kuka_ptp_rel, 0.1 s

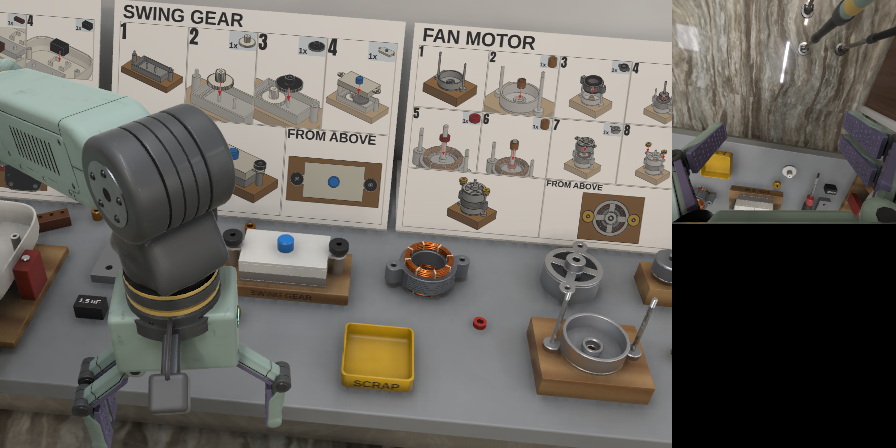R joints 7 106 57 125 56 105 38, 307 -305 185, 0 0 -100, 0 100 0, 120. Torso joints 578. Camera -65 -363 686, 78 -11 -62, -10 -99 5

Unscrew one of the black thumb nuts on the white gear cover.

GRIP(79.9)
